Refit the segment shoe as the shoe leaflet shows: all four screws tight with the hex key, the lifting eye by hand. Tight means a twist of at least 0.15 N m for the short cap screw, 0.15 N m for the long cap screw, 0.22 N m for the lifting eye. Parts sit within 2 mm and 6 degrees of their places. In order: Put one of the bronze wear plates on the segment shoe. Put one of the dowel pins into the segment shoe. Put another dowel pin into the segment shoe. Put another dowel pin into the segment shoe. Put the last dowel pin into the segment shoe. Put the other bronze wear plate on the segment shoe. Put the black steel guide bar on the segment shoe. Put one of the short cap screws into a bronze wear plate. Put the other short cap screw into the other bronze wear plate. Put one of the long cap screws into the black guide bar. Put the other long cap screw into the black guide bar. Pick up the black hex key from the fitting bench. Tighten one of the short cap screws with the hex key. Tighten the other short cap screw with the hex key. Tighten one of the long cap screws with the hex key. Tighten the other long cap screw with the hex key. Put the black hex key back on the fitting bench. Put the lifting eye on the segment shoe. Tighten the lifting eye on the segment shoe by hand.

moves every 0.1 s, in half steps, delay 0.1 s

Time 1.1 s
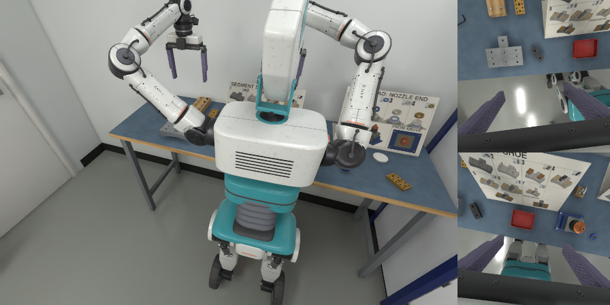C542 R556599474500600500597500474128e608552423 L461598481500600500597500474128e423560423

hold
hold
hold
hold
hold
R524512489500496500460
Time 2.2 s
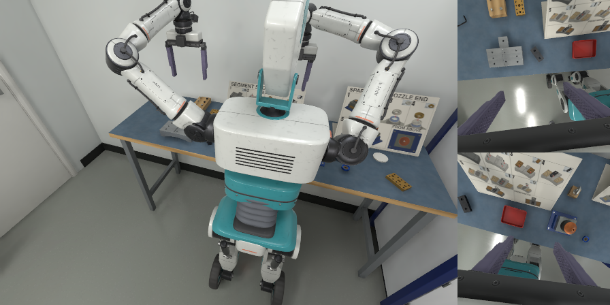C542 R570606468500600500598500481083e625551418 L461596481500600500597500474128e423557422

R590548466499490498500e580536457
R592548465497490499500e575540456
R592548465497490499500e574544452
R590548466500488500500e569550450
R589548464499488498500e563554446
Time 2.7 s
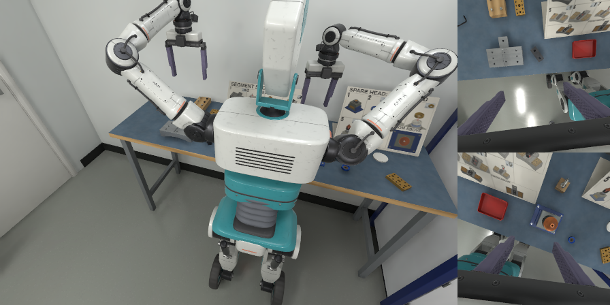C542 R595619458500600500600500491083e647561405 L461596481500600500597500474128e423557422

R589548464499490498500e556558444
R590546466499490498500
R590546466499490498500
R590548466497490499500
R590548466497490499500
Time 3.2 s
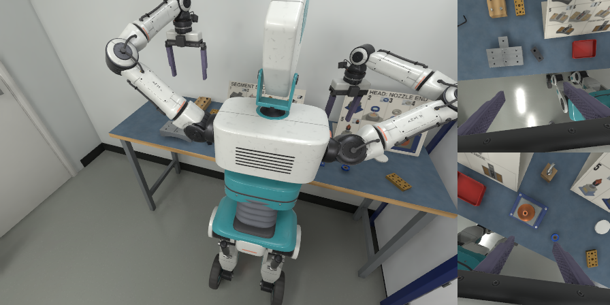C542 R620633449500600501600500502083e664579389 L461596481500600500597500474128e423557422

R590548466499490498500
R590548466499490498500
R592548465499490498500
R592548465499490498500
R592546467499490498500
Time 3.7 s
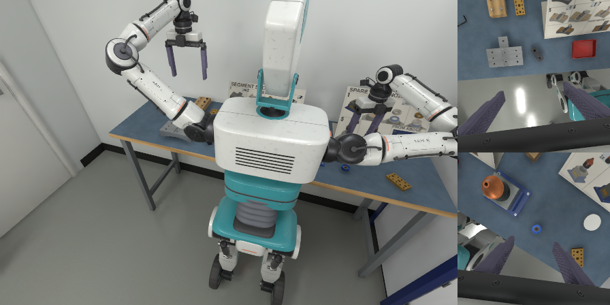C542 R645646439499600500599501512083e670601372 L461596481500600500597500474128e423557422

R592546467499488498500
R592548465501488497500
R592548465501490497500
R590546468499490498500
R591548469499490498500
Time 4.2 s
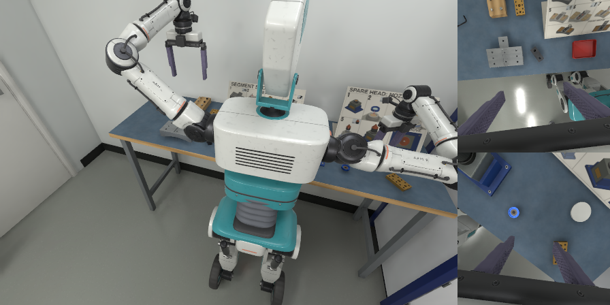C542 R669660429499600500597501523083e668616358 L461596481500600500597500474128e423557422

R588552468501490497500
R583552470501490497500
R565550479500490496500
R543546488500490496500
R521526494
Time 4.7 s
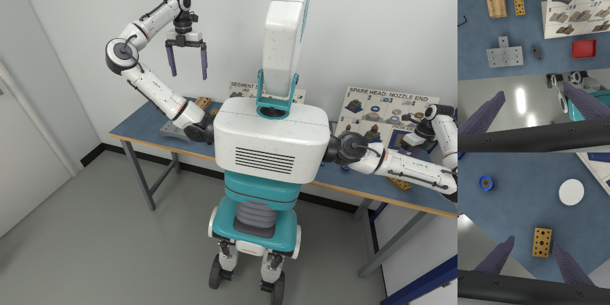C542 R691674421499600500595501532083e665620352 L461596481500600500597500474128e423557422

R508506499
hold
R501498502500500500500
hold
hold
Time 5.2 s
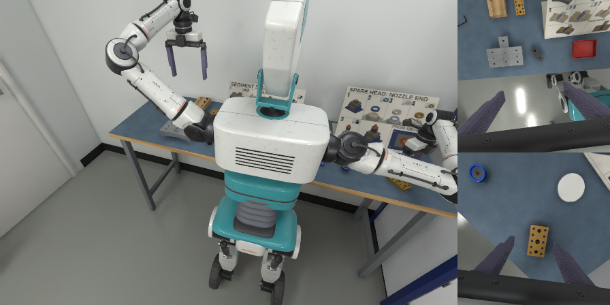C542 R694678420500600500594500535083e665621351 L461596481500600500597500474128e423557422

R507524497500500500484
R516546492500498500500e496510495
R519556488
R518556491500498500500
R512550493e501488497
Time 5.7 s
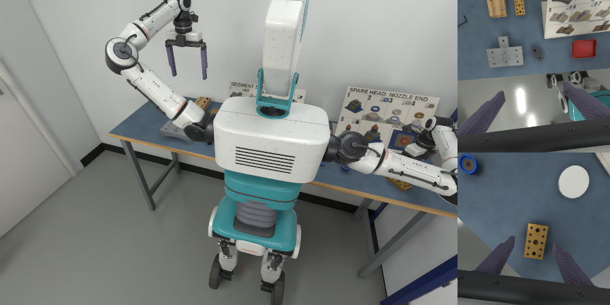C542 R696686419500600500593500536071e665622351 L461596481500600500597500474128e422556422

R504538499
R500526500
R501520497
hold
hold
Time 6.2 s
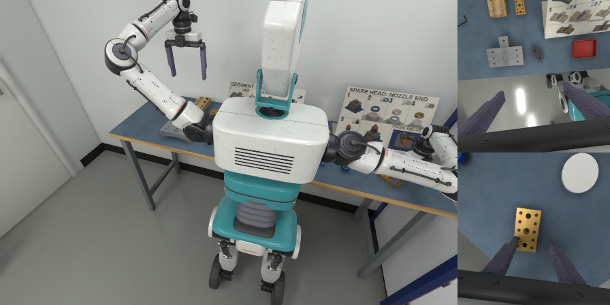C542 R698693418499600500593501536067e665619352 L460596481500600500597500474128e423557422

R501502497501500497516
R497482499
R488454507
R473434519501498497500
R468442523
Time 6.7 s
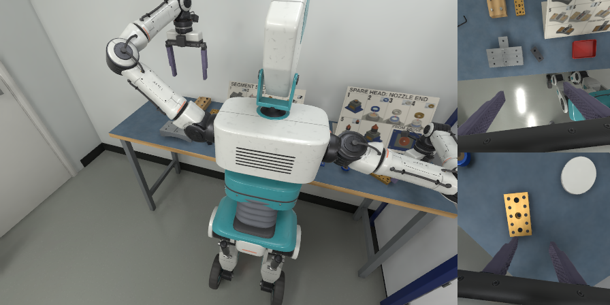C542 R697689419500600500593500536071e665620351 L461596481500600500597500474128e423557422

R471460520500498500500
R483480511
hold
R498500501
hold
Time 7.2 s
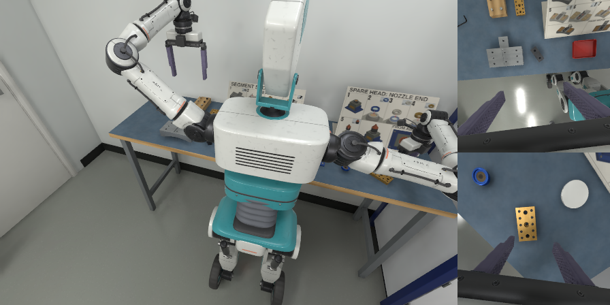C542 R691679423500600500593500538083e665619352 L461596481500600500597500474128e423557422

R496502501498498501484
R485516510498486501500
R470534518500476500500
R463548521500472500500
R465552520501472502500
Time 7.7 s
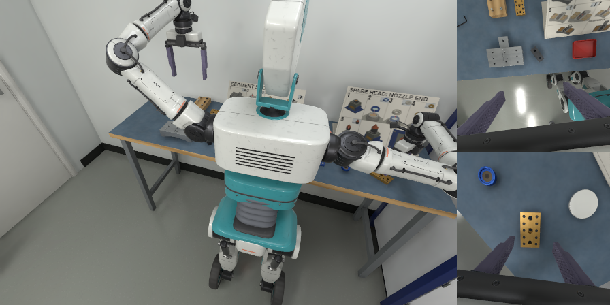C542 R686684425500600499587500549073e666618353 L461596481500600500597500474128e423557422

R477548513
R491538504502494499500
R500526500
R502516499
R500508500
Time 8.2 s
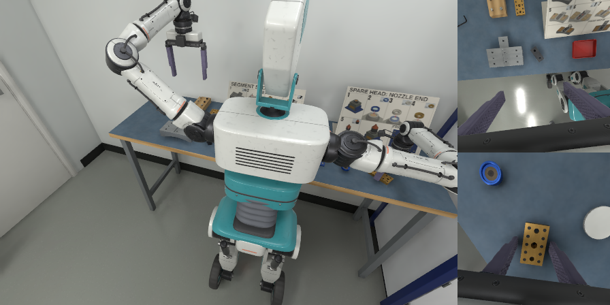C542 R682695427500600500581500558067e667616355 L461596481500600500597500474128e423557422

hold
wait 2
R500500500500500500460
R500500500500500500460
R500500500500500500460
R500500500500500500460
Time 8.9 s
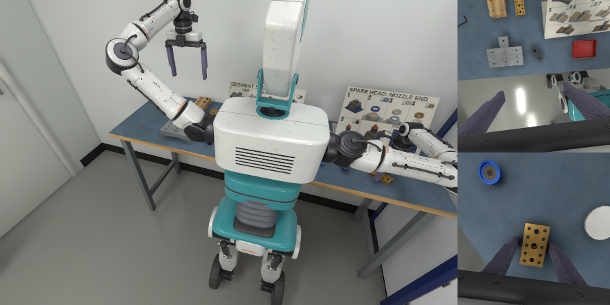C542 R682695427500600500582500558064e667616355 L461596481500600500597500474128e423557422

R500500500500500500490
R500500500500500500490
R500500500500500500490
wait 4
L498502501
L491506505502500499500
L479514512506498500500
L467524521510498498500
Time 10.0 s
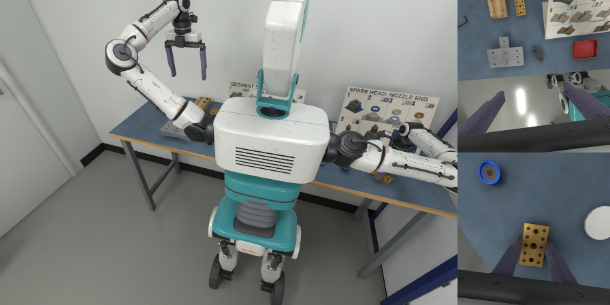C542 R682695427500600500582500558049e667616355 L459597482500600501597500474128e422557422

L458536529514500497500
L452546538516500498500
L451554546519502499500e453570505
L458562553522504500500e452582510
L470566561526508501500e456592515
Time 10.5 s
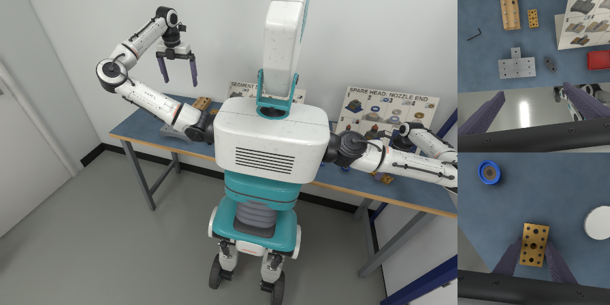C542 R682695427500600500582500558049e667616355 L447609492502599516596502474128e411571422

L486564565528512500500e464598523
L506560571530514499500e473598530
L523550572532516500500e484596536
L542538572532518500500e496588545
L555524567532520500500e503580548
